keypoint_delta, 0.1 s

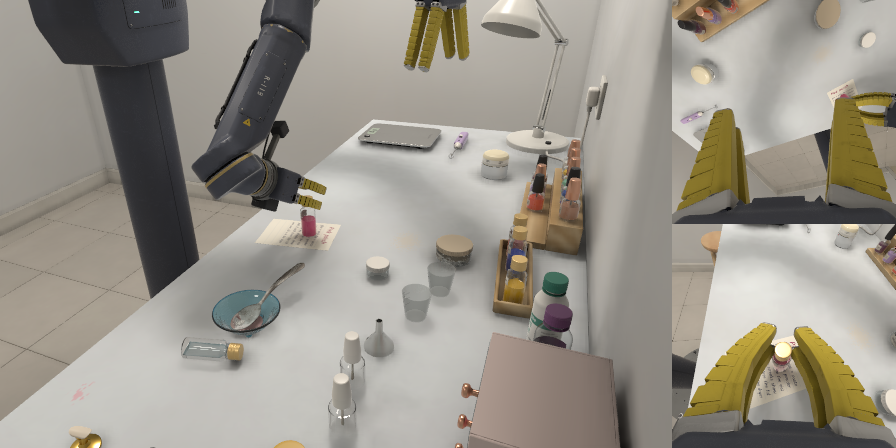R -61 400 880, 48 53 70, 82 0 -57, 21. L 185 175 958, 0 100 0, -66 0 -75, 110. Camera 481, -1 47 88, 100 3 0

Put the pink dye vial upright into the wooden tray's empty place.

R500476500509500494491500506
